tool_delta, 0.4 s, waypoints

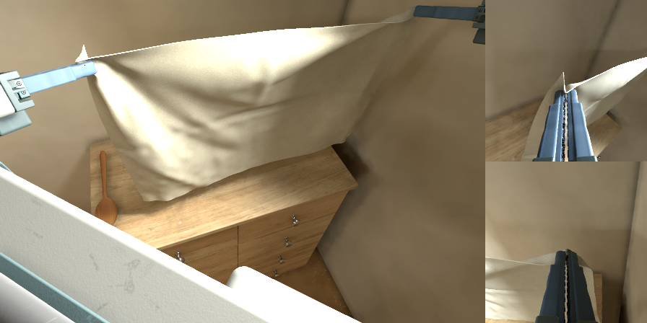R 331 233 528, -55 30 78, 83 26 49, 2. L -220 233 341, 43 30 85, 88 -33 -33, 3. Camera 1624, 1 79 61, 100 -1 0

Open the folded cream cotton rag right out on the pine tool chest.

R457473434504492500498 L457525440493489474501
